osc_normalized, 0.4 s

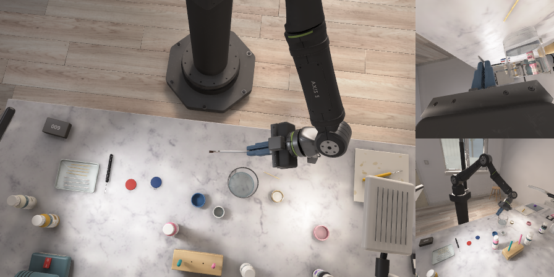R 271 541 60, 61 -47 -64, 61 79 0, 4. Camera 471 629 1007, -13 -19 -97, -79 61 -2

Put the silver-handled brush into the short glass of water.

[0.050, 0.006, 0.160, 0.198, -0.120, -0.015, 1.00]
